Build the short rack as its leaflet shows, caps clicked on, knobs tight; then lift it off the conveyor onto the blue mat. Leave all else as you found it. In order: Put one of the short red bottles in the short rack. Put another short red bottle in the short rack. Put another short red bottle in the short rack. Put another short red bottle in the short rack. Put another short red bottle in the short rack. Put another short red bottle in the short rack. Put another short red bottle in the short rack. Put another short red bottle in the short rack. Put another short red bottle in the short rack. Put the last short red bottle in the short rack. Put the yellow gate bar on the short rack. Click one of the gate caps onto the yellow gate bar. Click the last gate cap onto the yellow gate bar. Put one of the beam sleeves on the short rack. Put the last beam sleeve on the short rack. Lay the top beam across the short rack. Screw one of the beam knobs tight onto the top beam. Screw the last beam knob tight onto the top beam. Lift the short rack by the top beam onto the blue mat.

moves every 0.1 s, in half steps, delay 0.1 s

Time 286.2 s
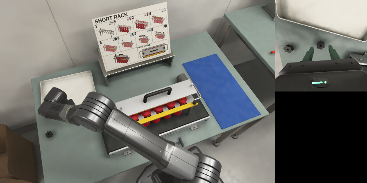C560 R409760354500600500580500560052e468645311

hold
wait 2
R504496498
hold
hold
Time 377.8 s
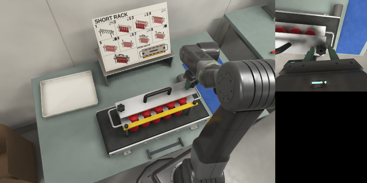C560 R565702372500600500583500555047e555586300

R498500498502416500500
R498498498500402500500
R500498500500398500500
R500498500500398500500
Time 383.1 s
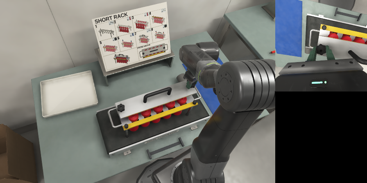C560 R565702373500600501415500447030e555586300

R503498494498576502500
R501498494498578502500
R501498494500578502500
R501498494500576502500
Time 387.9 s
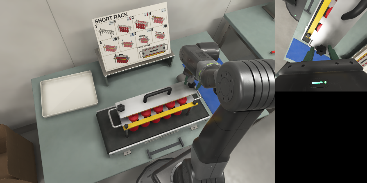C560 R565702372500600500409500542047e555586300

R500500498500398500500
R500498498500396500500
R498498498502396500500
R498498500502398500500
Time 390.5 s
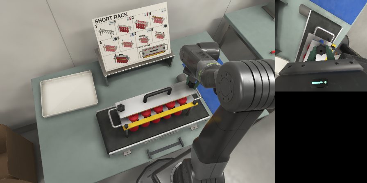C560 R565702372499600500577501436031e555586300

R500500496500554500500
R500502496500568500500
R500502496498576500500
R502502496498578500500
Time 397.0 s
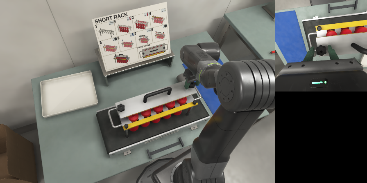C560 R565702372499600500410499457047e556586300

R498498498502398500500
R500498498500398500500
R500498500500396500500
R500500500500396500500
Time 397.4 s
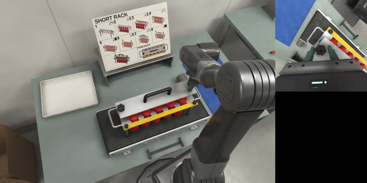C560 R565702372499600500466500406047e555586300

R500500498500398500500
R500500498502398500500
R500500498502400500500
R498500498500418500500
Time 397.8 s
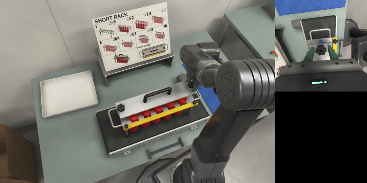C560 R565702372499600500543500410047e555586300

R498500498500442500500
R500500500500470500500
R500498498
hold
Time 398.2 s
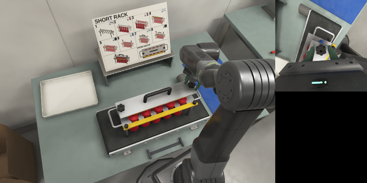C560 R565703372499600500578500438047e555586301

R498498498502500500500
hold
hold
R500500500500500500460
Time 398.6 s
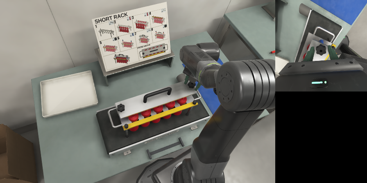C560 R565702372499600500579501438047e555586300

R500500500500500500460
R500500498500500500460
hold
hold
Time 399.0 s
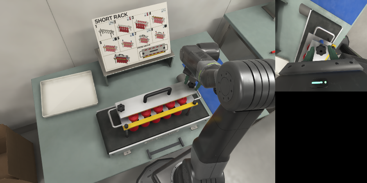C560 R565703372499600500579501438037e555586300

R500498498500500498469
R500498498500502498500
R500498498500516500500
R500498498500534500500
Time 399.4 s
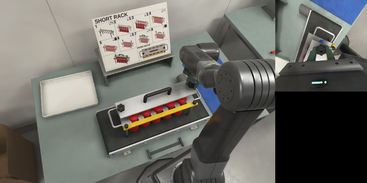C560 R565703372499600500577501437031e555586300

R500498498500554500500
R500498498500568500500
R502498498498574500500
R502498498498576500500
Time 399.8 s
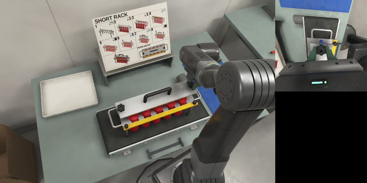C560 R565703372500600500543501410031e555586300

R502498498500578500500
R502498496500576500500
R502498496500576500500
R502498496500576500500
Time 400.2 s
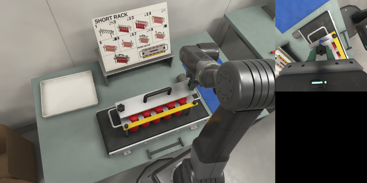C560 R565703372500600500487500401031e555586300

R502498496500576500500
R502498496500576500500
R502498496500578502500
R502498496500578502500
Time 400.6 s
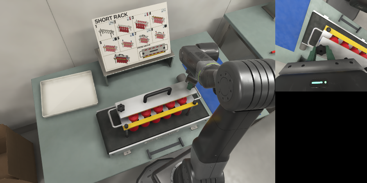C560 R565703372500600501435500424031e555586300

R502498496498576500500
R502498496498576500500
R502498496498576502500
R502498496498576502500
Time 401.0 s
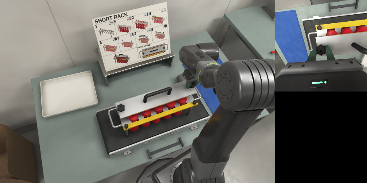C560 R565703372500600501404500473031e555586300

R500498496498576502500
R500498496500576502500
R500498496500576502500
R500498496500576502500
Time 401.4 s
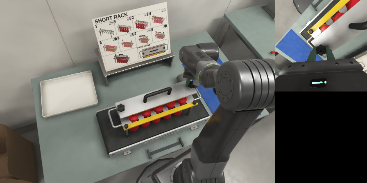C560 R565703372500600501405500530031e555586300

R500498496500578502500
R500498496500578502500
R500498496500576502500
R498498498500576502500
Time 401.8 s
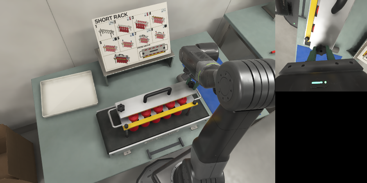C560 R565703372500600501437500578031e555586300

R500498498500576502500
R500498498500576502500
R500496498500576502500
R500496498500576502500
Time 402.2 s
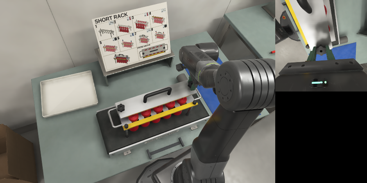C560 R565703372501600500490500600031e555586301

R500496498500576502500
R500496496500578502500
R498496496500578502500
R498496496500576502500
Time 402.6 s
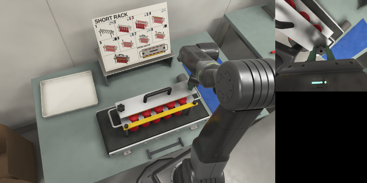C560 R565703372500600500547500588031e555586301

R498496498500576500500
R498496498500574500500
R498496498500560500500
R498496498500542500500
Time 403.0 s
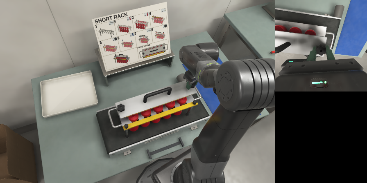C560 R565703372500600500587500550031e555586301

R498494498500522500500
hold
hold
R498494498500500500516
hold
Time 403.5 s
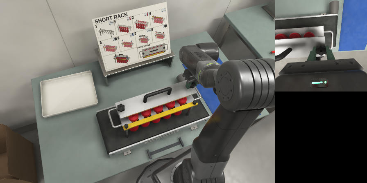C560 R565703372500600500593500537031e555586301

hold
R498498498
R498502498500498500500
R500502498500486500500
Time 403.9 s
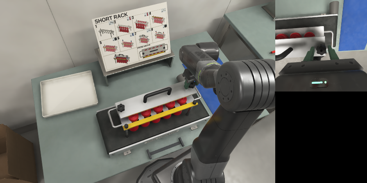C560 R565702372500600500593500537047e555586300

R500502498500470500500
R500502498500458500500
R500500498500448500500
R500500498500428500500
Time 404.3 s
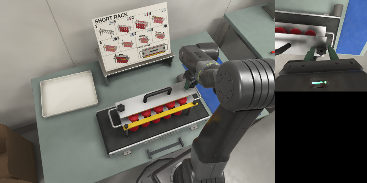C560 R565703372500600500583500555047e555586301

R500498498502408500500
R500498498502398500500
R500498496500396500500
R500498498500396500500
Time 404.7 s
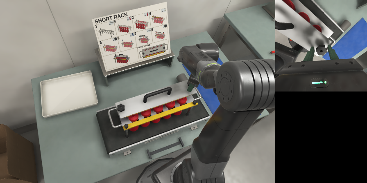C560 R565703372500600501533499594047e555586300

R498498500500398500500
R498500498500398500500
R498500498500396500500
R500500498500396500500
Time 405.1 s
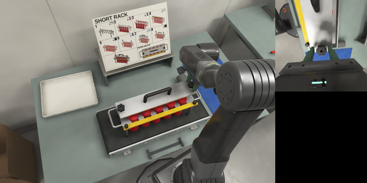C560 R565703372500600500457500590047e555586300

R500500498500398500500
R500500498500398500500
R500500498502398500500
R500498500502396500500
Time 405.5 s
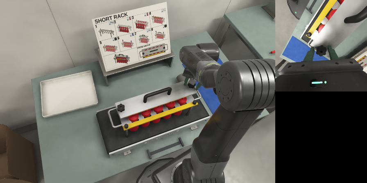C560 R565703372499600500406499533047e555586301

R502498500500396498500
R500498500500398498500
R500498498500398500500
R500498498500396500500
